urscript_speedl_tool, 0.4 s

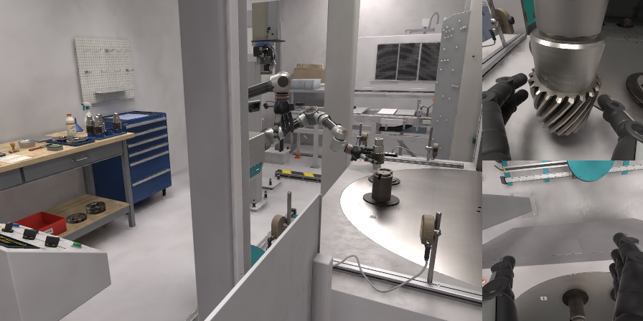R 183 326 1646, 0 100 0, 47 0 88, 126, tips 0 -75 145, 23 74 147, 0 74 147, -23 74 147. L 748 554 1941, 85 28 -44, -47 3 -88, 94, tips 0 57 145, 23 -54 147, 0 -54 146, -23 -99 132. Base. Camera 608, -1 27 96, 100 2 0

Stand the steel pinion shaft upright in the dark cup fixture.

speedl(in_tool([0.000, 0.000, 0.000, 0.00, 0.00, 0.00]), a=5) # right
rq_move(0) # right
set_thumb([0.000, 0.000, 0.000]) # right
set_index([0.000, 0.000, 0.000]) # right
set_middle([0.000, 0.000, 0.000]) # right
set_ring([0.000, 0.000, 0.000]) # right
speedl(in_tool([-0.048, 0.001, 0.019, 0.01, -0.12, 0.03]), a=5) # left
rq_move(64) # left
set_thumb([0.000, 0.000, 0.000]) # left
set_index([0.000, 0.000, 0.000]) # left
set_middle([0.000, 0.000, 0.000]) # left
set_ring([0.000, 0.000, 0.000]) # left
set_base([0.000, 0.000, 0.000])
